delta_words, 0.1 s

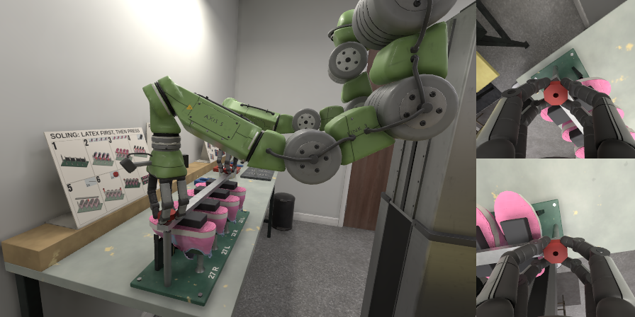R -35 222 914, 0 100 -1, 39 1 92, 14, tips 19 -15 146, 18 15 146, -18 15 146, -18 -14 146. L -150 223 465, 0 100 0, -65 0 76, 15, tips 19 15 146, 18 -15 146, -18 -14 146, -18 15 146. Base. Camera 1219, 1 18 98, 100 -5 0

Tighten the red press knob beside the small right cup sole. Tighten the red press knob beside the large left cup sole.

R away 1 ccw 2 open 1t500499500i500501500m500501500r500499500 L left 1 up 1 ccw 1 open 1t500500500i500499500m500499500r500501500 B500500500
